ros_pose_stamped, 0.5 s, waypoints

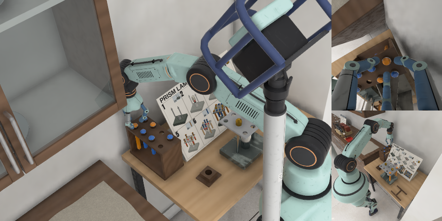R 618 260 957, 0 0 -100, 62 -78 1, 39, tips 0 -27 146, 24 14 146, -24 14 146. Base. Camera -539 819 2231, 61 -38 -70, -59 -80 -9
pose: {position: {x: 0.6181, y: 0.2604, z: 0.9573}, orientation: {x: 0.944, y: 0.331, z: 0.001, w: 0.002}}
gripper: {position: 0.0387}
thumb: {thumb_x: 0.0000, thumb_y: -0.0274, thumb_z: 0.1463}
index: {index_x: 0.0237, index_y: 0.0138, index_z: 0.1464}
middle: {middle_x: -0.0235, middle_y: 0.0136, middle_z: 0.1460}
base: {forward: 0.0000, left: 0.0000, turn_left: 0.000}

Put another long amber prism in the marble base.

pose: {position: {x: 0.6177, y: 0.2603, z: 0.9369}, orientation: {x: 0.945, y: 0.328, z: 0.003, w: 0.000}}
gripper: {position: 0.0393}
thumb: {thumb_x: 0.0000, thumb_y: -0.0270, thumb_z: 0.1463}
index: {index_x: 0.0236, index_y: 0.0138, index_z: 0.1464}
middle: {middle_x: -0.0230, middle_y: 0.0131, middle_z: 0.1462}
base: {forward: -0.0001, left: 0.0000, turn_left: 0.000}
